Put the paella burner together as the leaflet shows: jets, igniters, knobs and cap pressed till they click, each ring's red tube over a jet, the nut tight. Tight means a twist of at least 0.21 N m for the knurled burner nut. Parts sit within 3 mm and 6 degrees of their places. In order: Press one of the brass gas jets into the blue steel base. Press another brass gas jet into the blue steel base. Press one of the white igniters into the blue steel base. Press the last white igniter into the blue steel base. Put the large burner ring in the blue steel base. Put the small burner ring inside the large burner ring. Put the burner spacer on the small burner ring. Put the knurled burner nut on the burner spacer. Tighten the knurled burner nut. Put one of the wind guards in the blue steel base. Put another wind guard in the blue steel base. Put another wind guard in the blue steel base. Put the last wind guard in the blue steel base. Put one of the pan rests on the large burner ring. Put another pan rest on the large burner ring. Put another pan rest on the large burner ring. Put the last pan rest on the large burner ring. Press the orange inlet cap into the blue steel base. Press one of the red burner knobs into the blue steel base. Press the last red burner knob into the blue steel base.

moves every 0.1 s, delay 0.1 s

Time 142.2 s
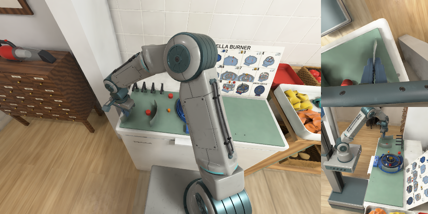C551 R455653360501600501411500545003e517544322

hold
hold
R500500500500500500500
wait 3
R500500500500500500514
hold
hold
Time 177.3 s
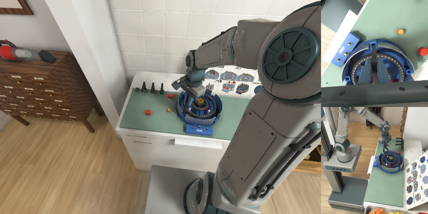C551 R534629359500600500442500581010e545521286

R500505500
R500500499501500500500
hold
hold
hold
R500501500
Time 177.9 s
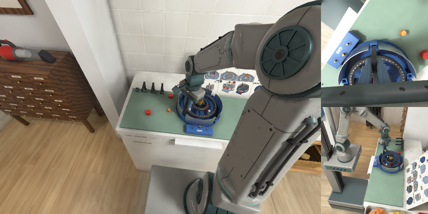C551 R534632359500600501440499580010e546522288

R501504500
R501505500500499500500
R500505500
R500505500
R500506500
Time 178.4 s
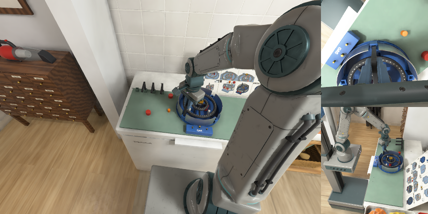C551 R534634359500600501439499579010e547522290

R500506500
R500505500
R500505500
R500505500
R500505500
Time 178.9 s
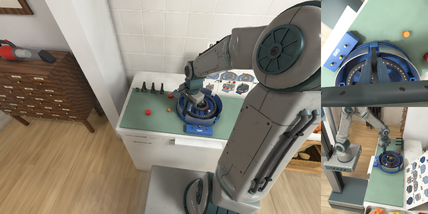C551 R534638359500600501439499580010e547523292

R500505500
R500505500
R500505500
R500506500
R500506500
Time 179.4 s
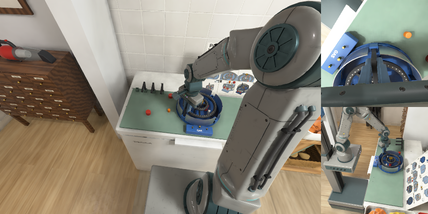C551 R534641359500600501439499579010e547524294

hold
R500503500
hold
hold
R500500500
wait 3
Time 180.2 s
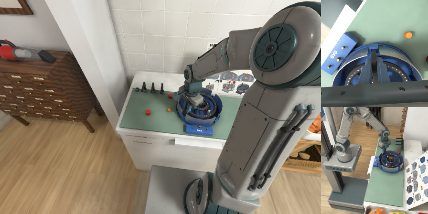C551 R534641359500600501439499579010e548524294

R500500500500500500514
R500500500500500500509
hold
hold
R500497500500501500500
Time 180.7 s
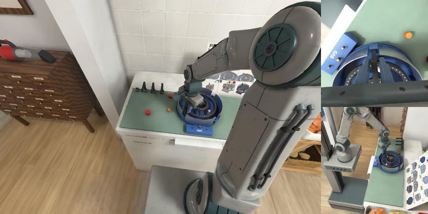C551 R534641359500600501439499579019e548524294

R500484501500505500500
R498471502500511500504
R488470509499522501500
R477478518499533502500
R469490525499538502500
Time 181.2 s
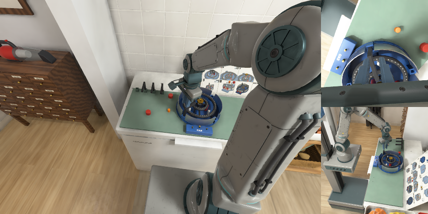C551 R531630362499600500461499592019e546522290

R465498527499539501500
R463502528500539501500
R464502529500539502500
R464502529501539502500
R464502529501539502500
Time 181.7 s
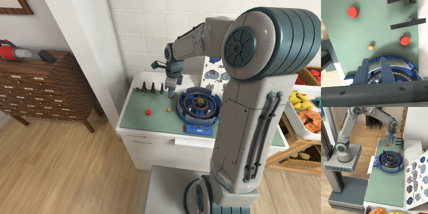C551 R512629377497600501533500595023e540527303

R464503528501539501500
R464502528501540501500
R464502529502540501500
R465502529502539501500
R465503529502539501500
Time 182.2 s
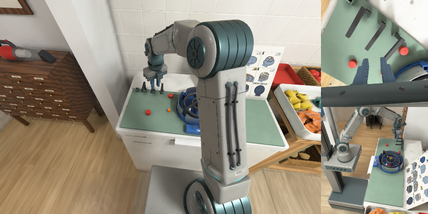C551 R492631393497600505588500548023e528535315

R466504528503538501500
R470505524502535501500
R476506519502529500500
R486505512501517500500
hold
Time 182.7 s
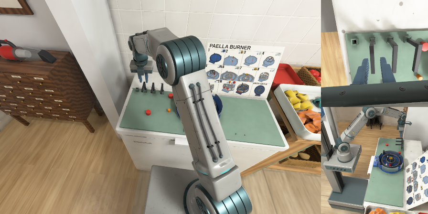C551 R476634406502600509599500486023e511549324

hold
hold
R500505503
R501509506
R502512507
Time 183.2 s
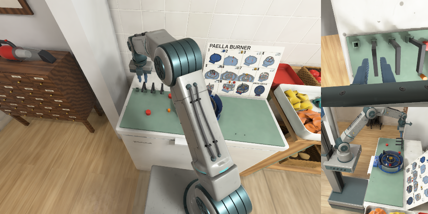C551 R476635407501600509599500486023e511549325

R502512506501500500500
R501516503
R501520501
R500516500
R500509500
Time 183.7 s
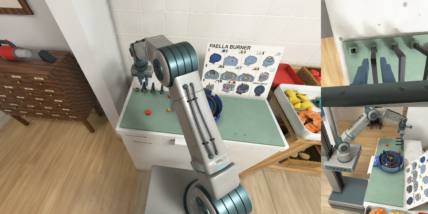C551 R477644409501600510599500486023e510553328

hold
hold
R500500500500500500477
hold
hold
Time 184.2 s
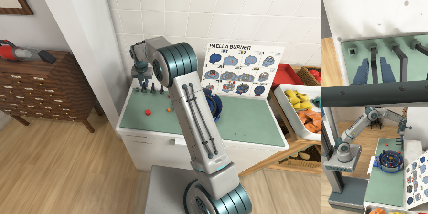C551 R477645409501600510599500486011e510553329

hold
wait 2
R501481500
R501461500
R501444500500499500500
R505441499500496500500
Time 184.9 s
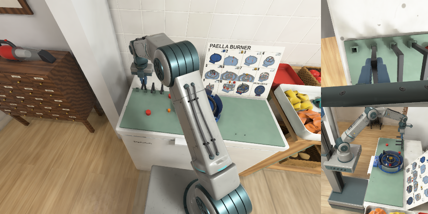C551 R477637409501600510599500486010e511551327

R523452495499490500500
R545469490498484500500
R558485488497481500500
R562494487497480500500
R562499487497480499500
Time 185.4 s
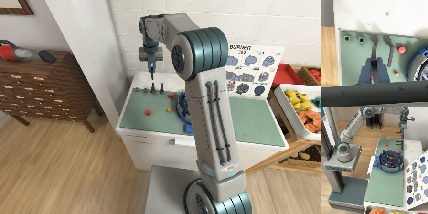C551 R493616405499600508600500508010e523540319

R563500487498480499500
R563503487498480499500
R561507486498480499500
R554518488498481499500
R544528491498482499500
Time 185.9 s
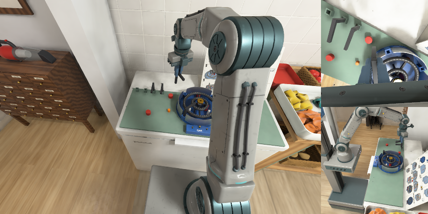C551 R527617398498600503590500544010e539533313

R525533495498488499500
R509530498499494499500
R501518499
hold
hold
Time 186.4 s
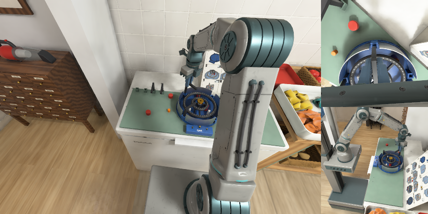C551 R540632395499600501580500561010e545535315

hold
hold
R500502500
R500504500
R500505500
R500505500
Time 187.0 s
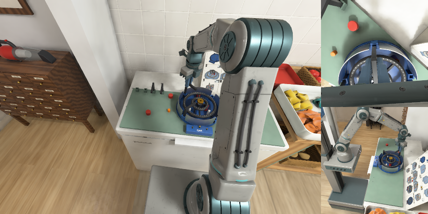C551 R540633395499600501580500560010e544535316

R500506500
R500506500
R501505500
R500505500
R500505500
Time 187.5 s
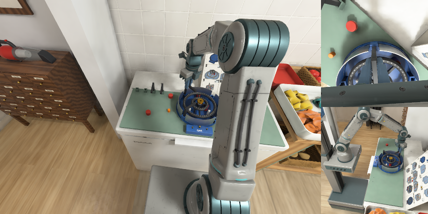C551 R540636395499600501580500560010e545536317

R500505500
R500505500
R500505500
R500505499
R500505499
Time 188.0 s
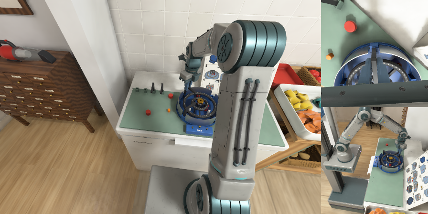C551 R540639395499600501580500560010e545537319

R500505500
R500505500
R500503500
hold
hold
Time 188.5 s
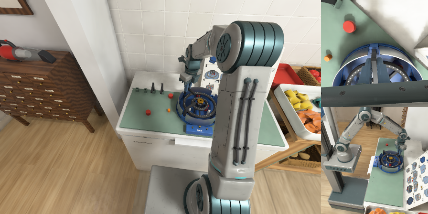C551 R540641396499600501580500560010e545537320

R500502500500500500515
R500502500500500500509
hold
hold
R500491499
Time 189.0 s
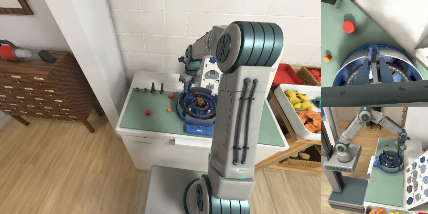C551 R540642395499600501580500560019e545538320

R500476500500503500500
R491468502501510500504
R475470505502520501500
R460481507503527501500
R451495509503530501500
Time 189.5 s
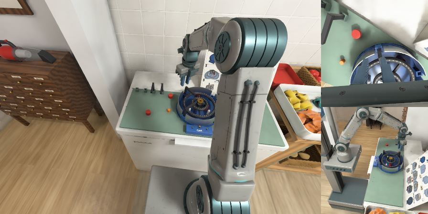C551 R532629397499600503591500542023e542534315

R448504509503529501500
R450508509503527501500
R458508508503524501500
R469509506502519500500
R482508503501512500500
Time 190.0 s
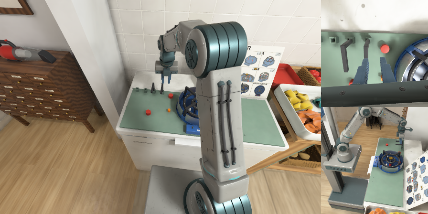C551 R507632402501600509600500494023e528537318

R492503501
hold
hold
hold
R500505503
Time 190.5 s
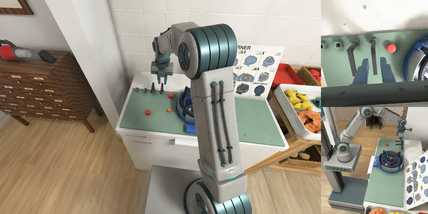C551 R504633402501600509599500487023e524539319

R500510507
R500512508500501500500
R501512507
R501516504
R500520502
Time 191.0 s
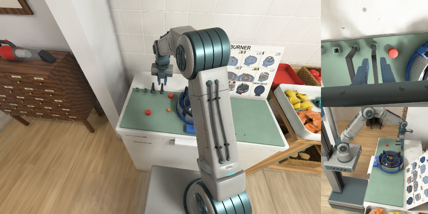C551 R504640405501600509599500486023e523543323

R500517500
R500509499
R500503499
hold
hold
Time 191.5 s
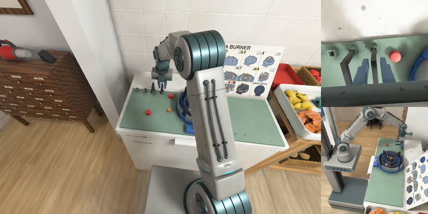C551 R504645405501600509599500486023e522544325

R500500500500500500477
hold
hold
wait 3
R500481500
R500460500
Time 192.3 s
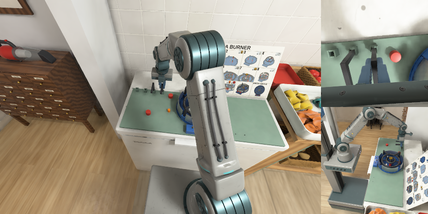C551 R504645405501600509599500486010e522544325

R501444500500501500500
R505440499500503500500
R521448497499509500500
R539460492498514501500
R554477490498516501500
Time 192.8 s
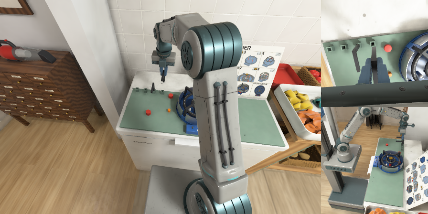C551 R508619405502600509598500480010e526537316

R561489488498517501500
R563497487498517501500
R563499487498517501500
R563500488498516500500
R563500488498516500500
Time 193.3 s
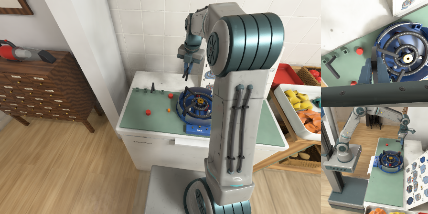C551 R543612397502600505585501448010e539531309

R563504487498517501500
R560510488499517501500
R548525490499516501500
R534539493499514501500
R518540497499509501500
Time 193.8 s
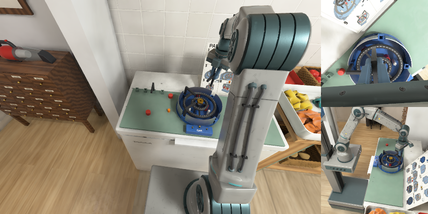C551 R573620391500600501565501424010e547533312

R506533499499505500500
R501518499
hold
hold
hold
